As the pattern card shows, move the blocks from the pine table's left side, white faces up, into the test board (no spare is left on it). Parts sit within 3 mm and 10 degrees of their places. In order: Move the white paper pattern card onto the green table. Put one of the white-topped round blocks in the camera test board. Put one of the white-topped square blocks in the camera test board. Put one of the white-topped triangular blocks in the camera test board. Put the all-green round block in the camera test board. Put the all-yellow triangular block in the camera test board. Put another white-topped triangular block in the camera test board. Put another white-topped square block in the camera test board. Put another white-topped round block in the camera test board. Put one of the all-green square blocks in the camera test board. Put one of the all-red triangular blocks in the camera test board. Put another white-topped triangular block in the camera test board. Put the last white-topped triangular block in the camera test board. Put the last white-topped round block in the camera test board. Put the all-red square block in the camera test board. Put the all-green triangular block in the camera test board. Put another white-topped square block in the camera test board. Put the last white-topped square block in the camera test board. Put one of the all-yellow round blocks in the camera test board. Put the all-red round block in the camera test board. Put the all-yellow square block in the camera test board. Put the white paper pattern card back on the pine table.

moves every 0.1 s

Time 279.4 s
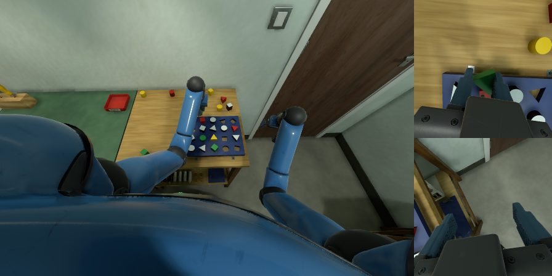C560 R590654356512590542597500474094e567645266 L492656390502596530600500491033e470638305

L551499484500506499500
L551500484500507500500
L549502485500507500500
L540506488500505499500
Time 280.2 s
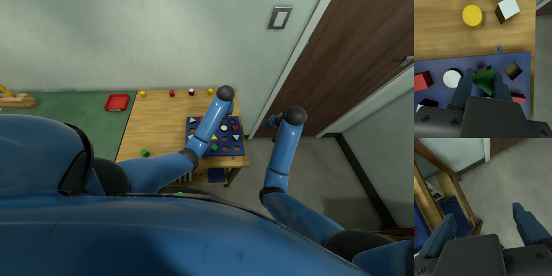C560 R590654356512590542597500474094e567645266 L526659379507595529597500477033e482637302

hold
hold
hold
L500508500
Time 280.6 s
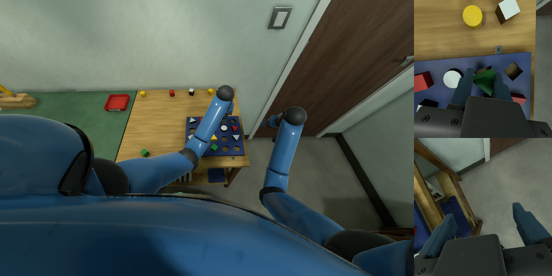C560 R590654356512590542597500474094e567645266 L526660379507595529597500477033e482637302

L500516500
L500516500
L500513499
L500512499
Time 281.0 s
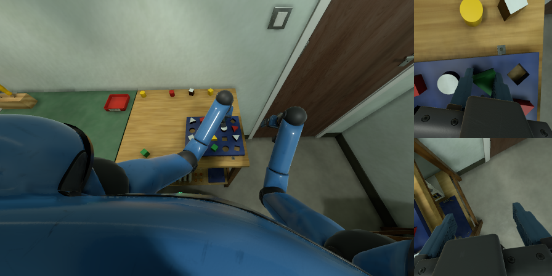C560 R590654356512590542597500474094e567645266 L526667379507596529597500477033e481638300

L500510500
L500505500
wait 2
L500500500500500500510
L500500500500500500507
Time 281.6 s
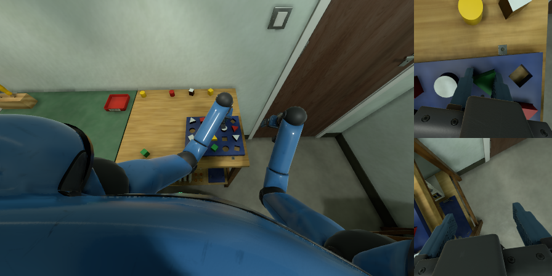C560 R590654356512590542597500474094e567645266 L526669379507596529597500477033e480639300

hold
hold
L500491500
L500476500
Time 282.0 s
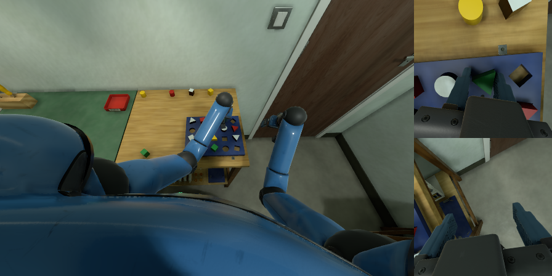C560 R590654356512590542597500474094e567645266 L526667379507596529597500477040e480638300

L493474508501501500500
L481486524502502499500
L472497536503502499503
L470499539504502499500
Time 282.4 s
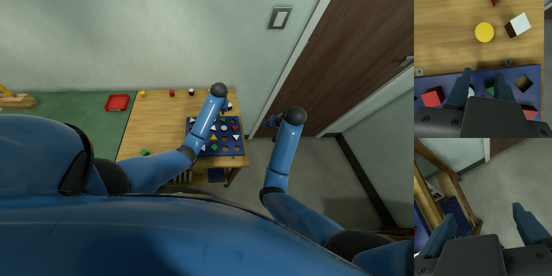C560 R590654356512590542597500474094e566645267 L519660389508595531597500474040e478636306

L470500538504502499500
L470499538504502499500
L470499538505503499500
L470498538505503499500
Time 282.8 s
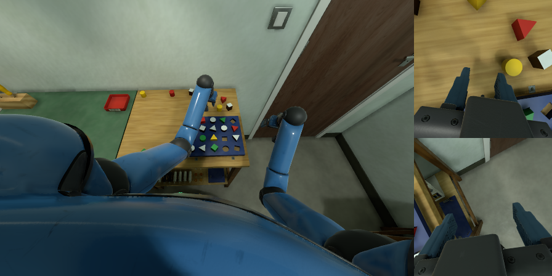C560 R590654356512590542597500474094e567645266 L507660404511593536596500472043e473632313

L471499538504502498500
L471499538504502498500
L470499538505502499500
L471499538505502499500
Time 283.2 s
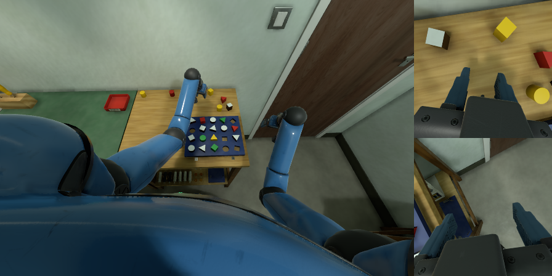C560 R590654355512590542597500474094e567645266 L492660423515590542595500467043e467626323

L471499537504503499500
L471498538504503498500
L474500533504502498500
L480503525503501499500
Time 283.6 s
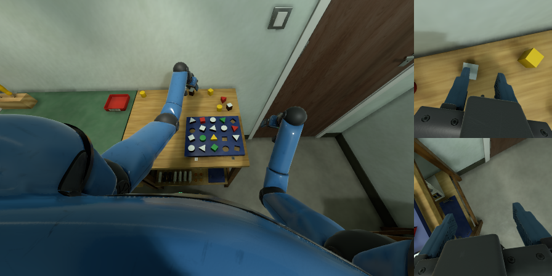C560 R590654356512590542597500474094e567645266 L481660438518587546593500464043e461614333

L488504516502501500500
hold
L500500500501500500500
hold
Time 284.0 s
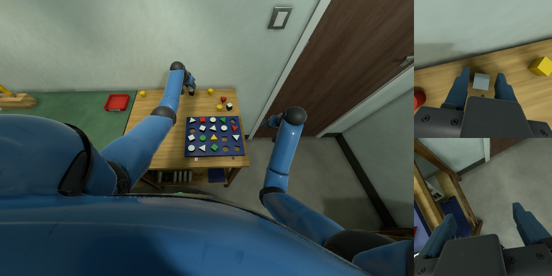C560 R590654356512590542597500474094e567645266 L476661444519586548593500463043e459610336

hold
L501511500
L501521499
L500519499
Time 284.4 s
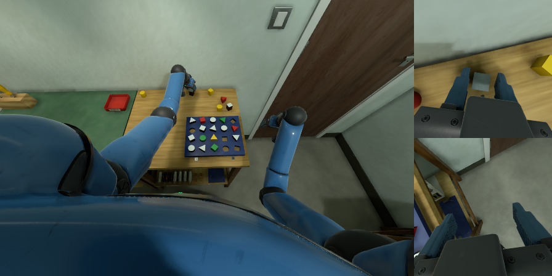C560 R590654356512590542597500474094e567645266 L477666444519586548593500463043e459610336

L500512500
L500505500
hold
hold
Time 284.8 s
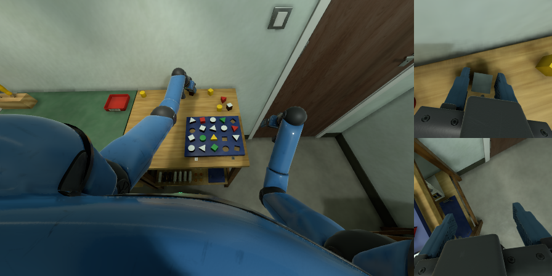C560 R590654356512590542597500474094e567645266 L477670444519586548593500463043e459610336

L500500499500500500460
L500500499500500500460
L500499500500500500460
L500499500
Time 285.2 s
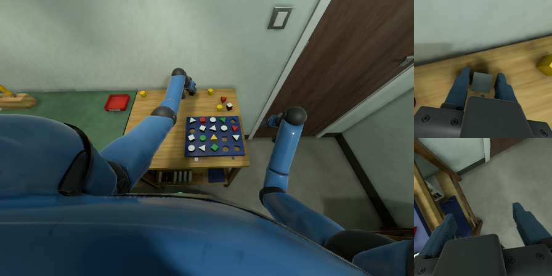C560 R590654356512590542597500474094e567645266 L477670444519586548593500463036e459610336

hold
L500500500500500500471
hold
hold
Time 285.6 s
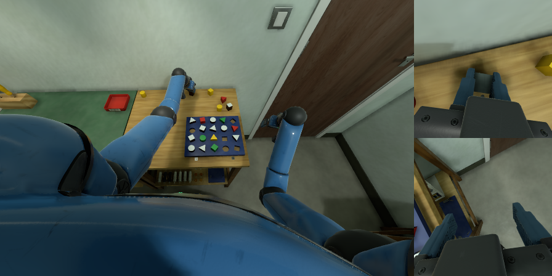C560 R590654356512590542597500474094e567645266 L477670444519586548593500463028e459610336

L501492498
L503477494500502500500
L508469485500505500500
L516470472500509500500
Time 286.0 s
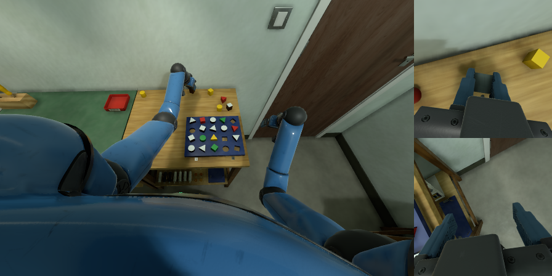C560 R590654355512590542597500474094e567645266 L479660439522586547591500458028e460615333

L522477463500513500500
L525488458499516500500
L526496455499516500500
L526500455500516500500
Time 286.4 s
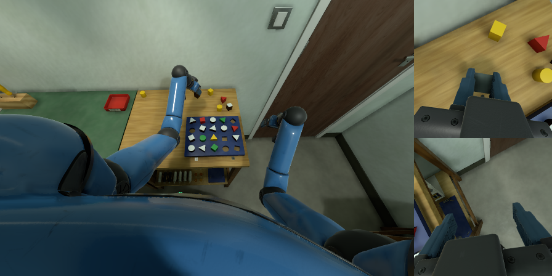C560 R590654356512590542597500474094e567645266 L490655420531586541579501439028e461627322

L526500455500517499500
L526500454499517499500
L526500454499516500500
L527501454499516500500
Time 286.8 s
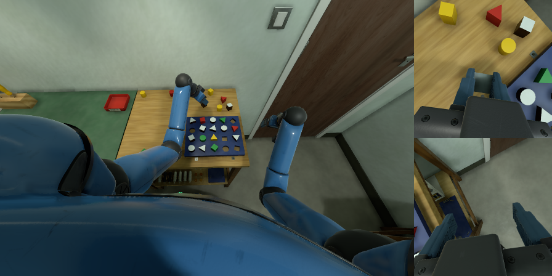C560 R590654356512590542597500474094e567645266 L501655400540586532562500421028e463636311

L527501454500517500500
L526500454500517500500
L526500453499516500500
L525500453499516500500
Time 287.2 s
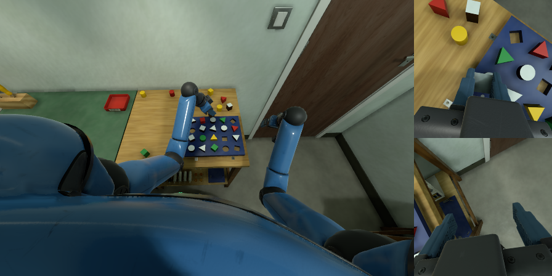C560 R590654356512590542597500474094e567645266 L512655379547586522541501409028e465642301

L525500453499517500500
L526500454499517499500
L526501454500516499500
L525502453500516500500
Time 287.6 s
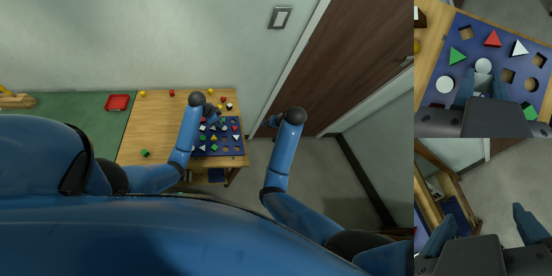C560 R590654356512590542597500474094e567645266 L523655359551586510518501402028e466646292

L522504459499515500500
L517508468499512500500
L510509480500507500500
L504504492
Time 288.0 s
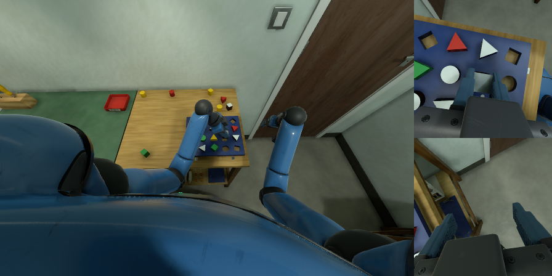C560 R590654356512590542597500474094e567645266 L529658347551586502503501400028e467648285

hold
L500500500
hold
hold
L500508500499500500500
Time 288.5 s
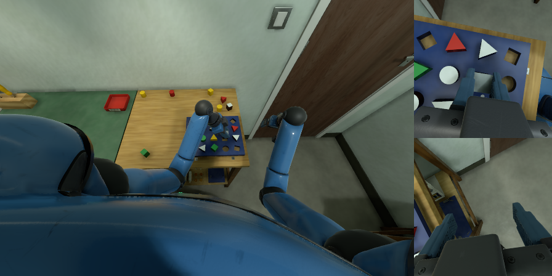C560 R590654356512590542597500474094e567645266 L530659347551586502503500400028e467648285

L500516500499500501500
L500516500
L500512500
L500510499
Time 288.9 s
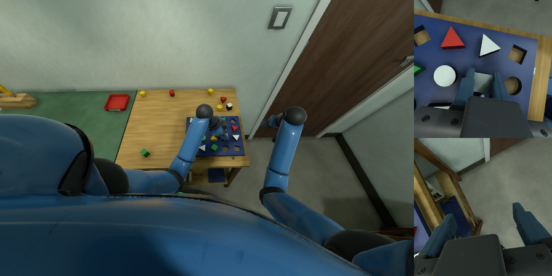C560 R590654356512590542597500474094e567645266 L530665347551586501503500400028e466648283

L500510499
L500506500
hold
hold
L500500500500499500510
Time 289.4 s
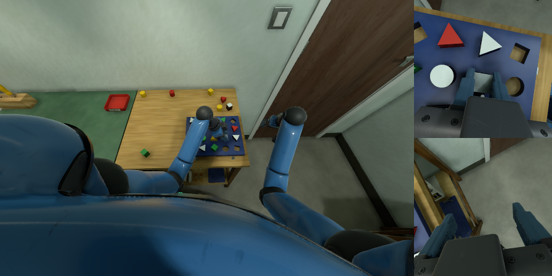C560 R590654356512590542597500474094e567645267 L530667347551586501503499400028e465649282

L500500500500499500507
hold
hold
L500492501
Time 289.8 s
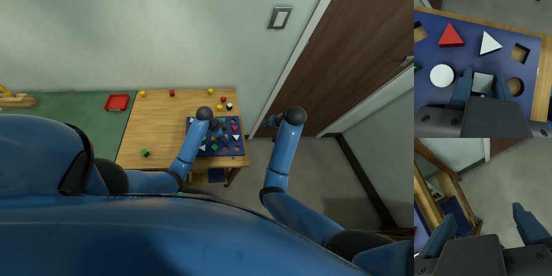C560 R590654356512590542597500474094e567645266 L530667347551586501504499400035e465649282

L500478502
L502476514500498502500
L506488533500494504500
L508498546499491505508
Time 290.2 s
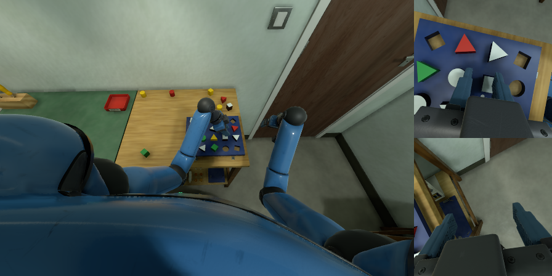C560 R590654356512590542597500474094e567645267 L531660354548588504508500400035e470646290

L509501550499490505500
L508500550500490505500
L508500549500490505500
L508500549499490505500
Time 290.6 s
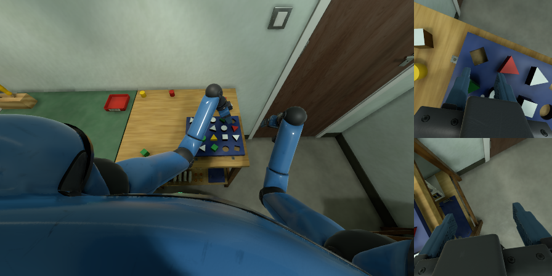C560 R590654355512590542597500474094e567645266 L534660374541591508521499402041e477636305

L508500549499490506500
L508500549499490505500
L508500547500490505500
L507501542500491505500
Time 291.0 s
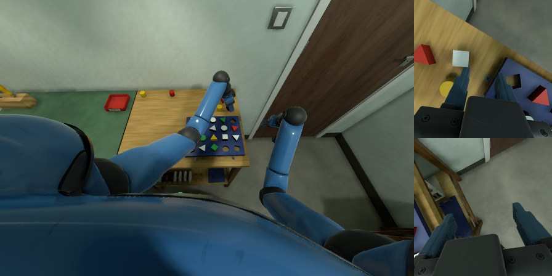C560 R590654355512590542597500474094e567645266 L538661398531594512537499407043e485621321

L506503533499493503500
L504504521500496502500
L502503509501498501500
L500501502
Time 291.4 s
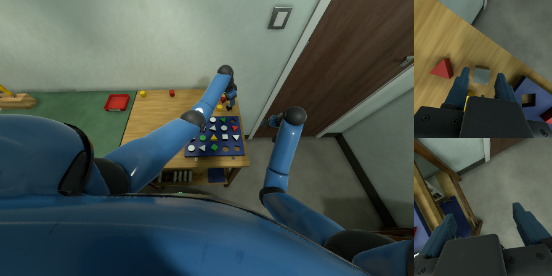C560 R590654355512590542597500474094e567645266 L540662408527596513544500410043e489608329

hold
hold
L500512500
L500522500
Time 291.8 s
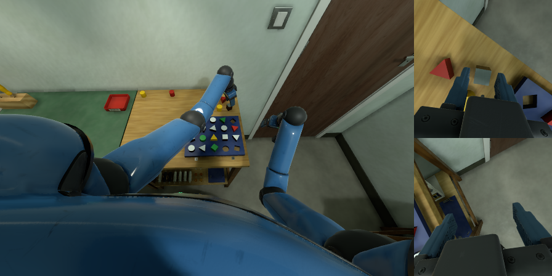C560 R590654356512590542597500474094e567645266 L540664408527595513544500410043e489608329

L500520499
L500512500
L500505499
hold
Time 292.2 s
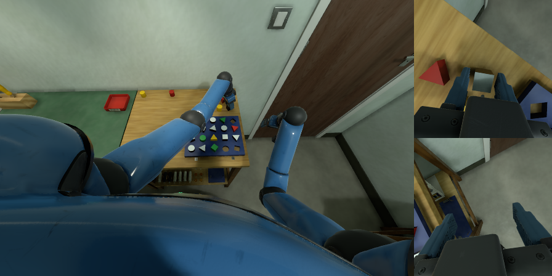C560 R590654356512590542597500474094e567645266 L540670408527595513544500410043e489608329

hold
L500500500500500500460
L500500500500500500460
L500499500500500500460
hold
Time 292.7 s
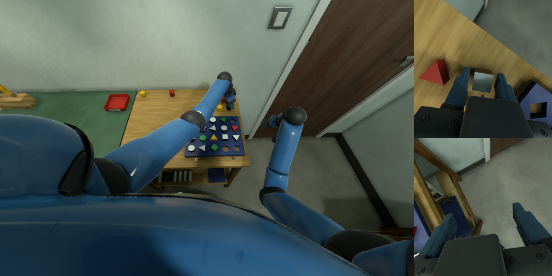C560 R590654356512590542597500474094e567645266 L540670408527595513544500410038e489608329

hold
L500500500500500500470
L500497499
L501484495500499500500
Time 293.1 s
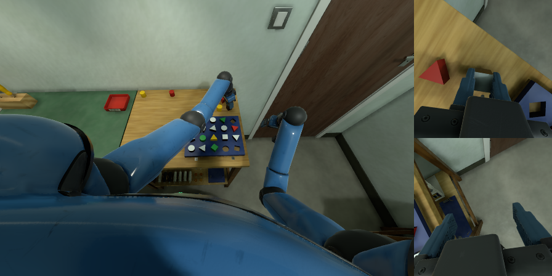C560 R590654356512590542597500474094e567645266 L540669408527596513544500410028e489609329

L501471489500497500500
L502469476500494500500
L504474464500491500500
L504484455499488500500
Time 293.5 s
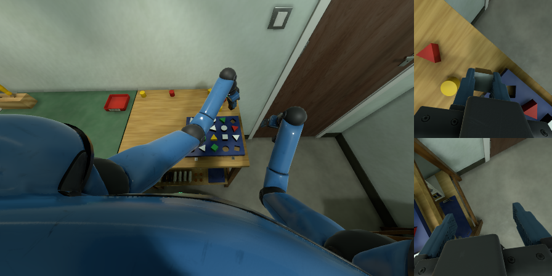C560 R590654356512590542597500474094e567645266 L542656396525595517554501416028e488619321

L505495451499487500500
L504505458499489500500
L503510470499492500500
L502508484
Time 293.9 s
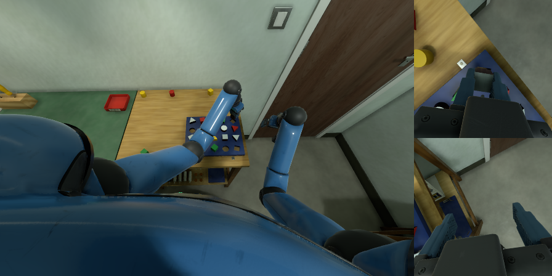C560 R590654356512590542597500474094e567645267 L543658380523595520566500425028e487631308

L501503494
L500501499
hold
hold
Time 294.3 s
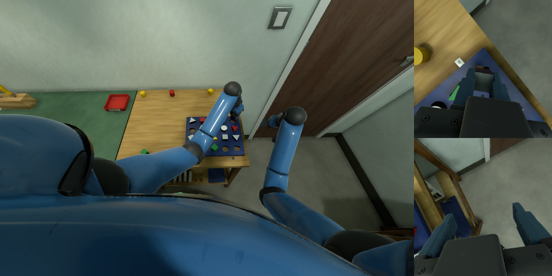C560 R590654356512590542597500474094e567645266 L543659379523595519566500425028e487632307

L500506500500499501500
L500514500499499501500
L500516499
L499513499
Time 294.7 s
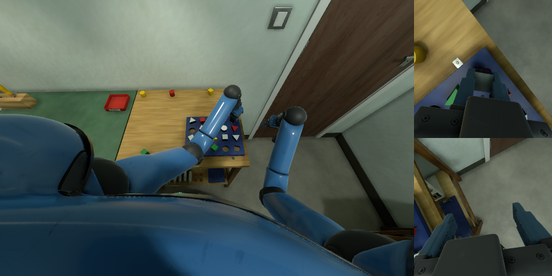C560 R590654356512590542597500474094e567645266 L543665379522596519566499425028e487632306

L500511500
L500510500
L500506499
L500502499
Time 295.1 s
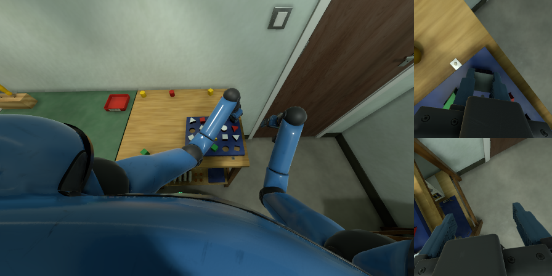C560 R590654356512590542597500474094e567645266 L543668379522596519566500425028e486633305

hold
hold
L500500500500500500510
L500500500500500500507
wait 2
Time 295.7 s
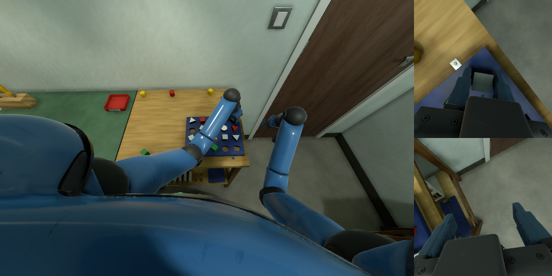C560 R590654356512590542597500474094e567645266 L543668379522596519566500425036e486633305

L500493500
L500480500
L495476507
L485486520502498498500
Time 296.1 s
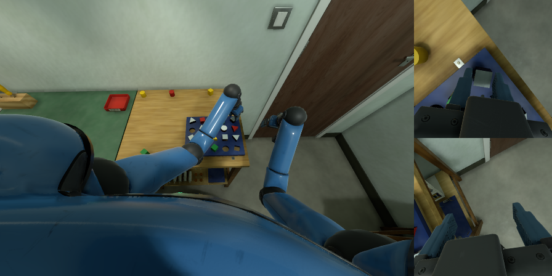C560 R590654356512590542597500474094e567645266 L543663379522596519566500425035e487632307

L478496531503497497514
L475500536503497496500
L475499536504497496500
L475499535504497497500
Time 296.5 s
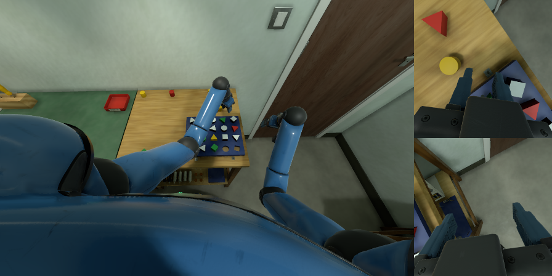C560 R590654355512590542597500474094e567645266 L532661395526593525570499428035e481630313

L478500531503497497500
L483503524503497498500
L489504515502498499500
L495502507
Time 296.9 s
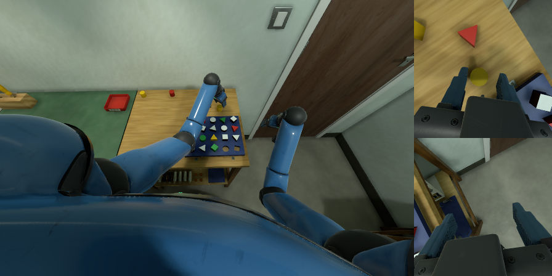C560 R590654356512590542597500474094e567645266 L524662406528592529573500431049e478627317

hold
hold
hold
hold
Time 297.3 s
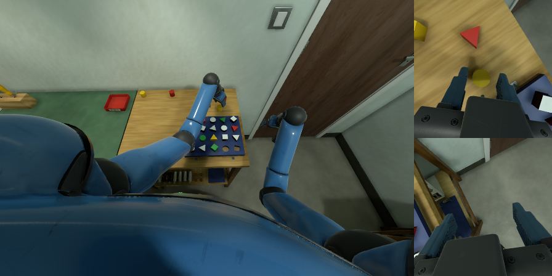C560 R590654356512590542597500474094e567645266 L524662407528591529573500431049e478627318

L500512499
L501523499
L500521500
L500512500
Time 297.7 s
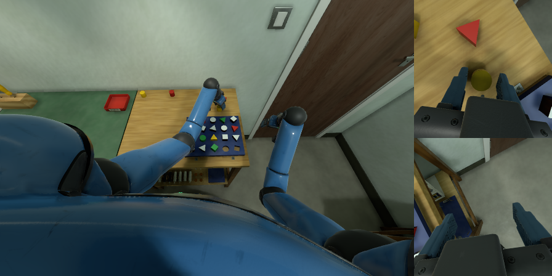C560 R590654356512590542597500474094e567645266 L524669407528591529573500431049e477628317

L500505499
hold
hold
L500500500500500500460
L500500500500500500460
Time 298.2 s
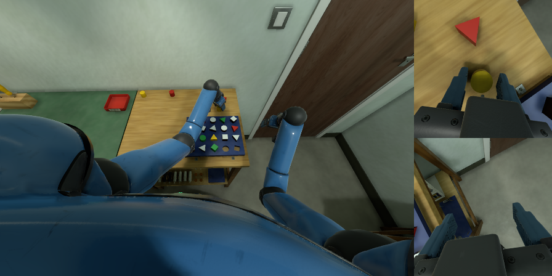C560 R590654356512590542597500474094e567645266 L524671406528591529573500431049e477629316

L500499500501500500460
hold
L500500500500500500462
hold
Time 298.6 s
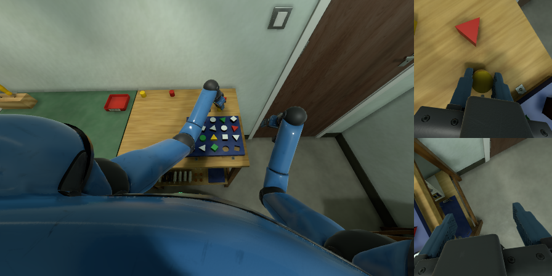C560 R590654356512590542597500474094e567645266 L524670407528591530573500431033e477629316

L498492498
L495477495
L488469488
L479470478
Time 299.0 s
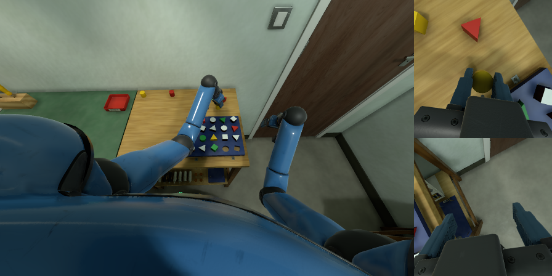C560 R590654355512590542597500474094e566645266 L520660402528591530573501431033e476630315

L472478471
L468488466
L466496464
L466500464
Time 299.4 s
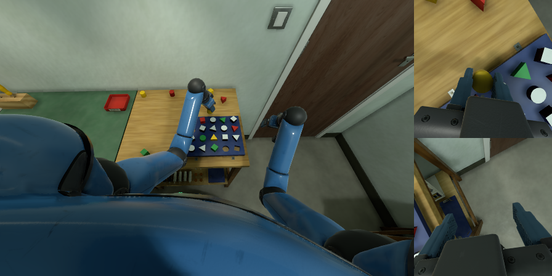C560 R590654356512590542597500474094e567645266 L506656388528591530573501431033e469639305

L466500464
L466500463
L466501463
L465502464
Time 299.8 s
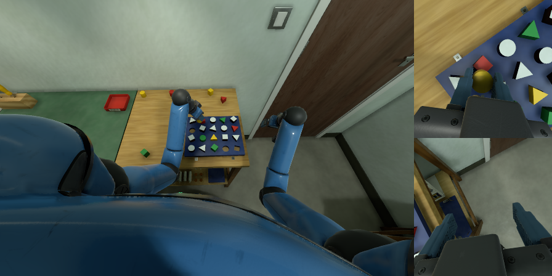C560 R590654356512590542597500474094e567645266 L491656372528591530573501431033e461646291

L469505468
L477510475
L486510485
L494504494
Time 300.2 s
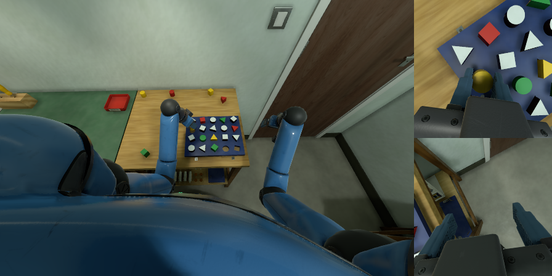C560 R590654356512590542597500474094e567645267 L482659363528591530573500431033e457650280

hold
L500500500
hold
hold
L500508500
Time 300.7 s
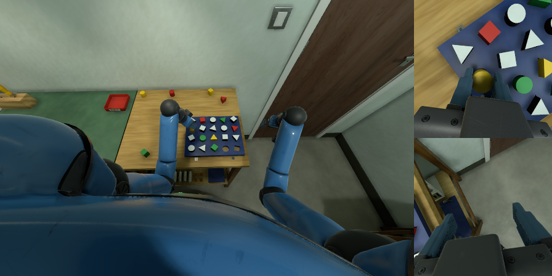C560 R590654356512590542597500474094e567645266 L482659362528591530573500431033e456650279

L500516500
L500516499
L500513499
L500511500
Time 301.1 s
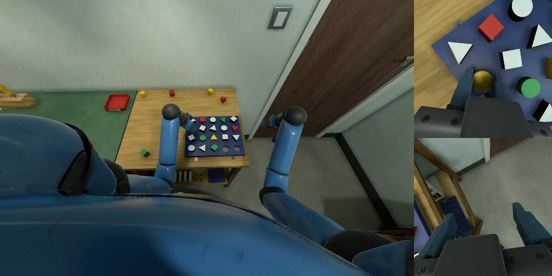C560 R590654356512590542597500474094e567645266 L482665362528591530573500431033e456651275

L500509500
L500505500
hold
hold
